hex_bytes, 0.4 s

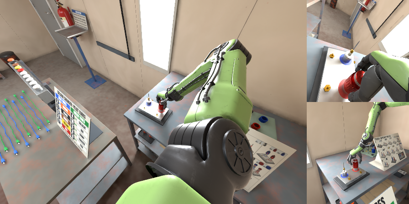R 58 647 522, 0 100 -1, -47 1 88, 55, tips 15 11 124, 23 81 125, 6 82 125, -10 40 66. Base. Head -52 50. Camera 1586, 0 77 64, 100 0 0

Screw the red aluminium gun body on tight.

8048058128127F149E6CB800800800800800800800800800800800800800800800800800
